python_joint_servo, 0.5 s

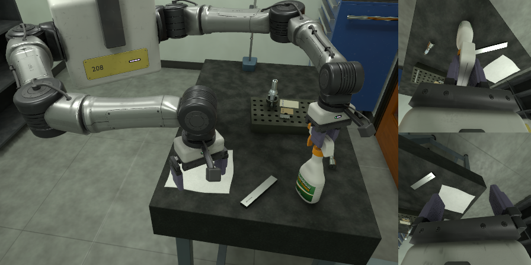R joints 89 3 -83 63 -94 95 -121, 607 42 212, 0 0 -100, 0 -100 0, 94. L joints 100 44 -104 68 99 -86 14, 638 379 211, 0 0 -100, -16 -99 0, 24. Torso joints 362. Base. Camera 1060 -175 722, -71 34 -62, 44 90 -1
right.servo_j([1.555, 0.049, -1.457, 1.092, -1.638, 1.664, -2.103])
right.gripper.move(0.094)
left.servo_j([1.745, 0.777, -1.819, 1.193, 1.731, -1.498, 0.238])
left.gripper.move(0.024)
torso.move(0.362)
base.move(0.000, 0.000, 0.000)

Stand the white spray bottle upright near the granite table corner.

right.servo_j([1.555, 0.049, -1.457, 1.090, -1.638, 1.663, -2.105])
left.servo_j([1.776, 0.745, -1.795, 1.102, 1.742, -1.562, 0.182])
left.gripper.move(0.000)
base.move(0.000, 0.000, -0.001)
